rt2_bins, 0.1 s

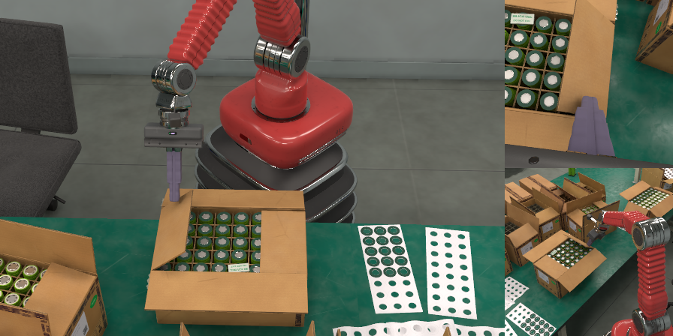R 235 -565 984, 31 -32 -90, -71 -70 1, 0. Camera 1267 -1289 2176, -54 51 -66, 69 73 0

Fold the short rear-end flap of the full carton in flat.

0 132 129 121 128 128 128 255
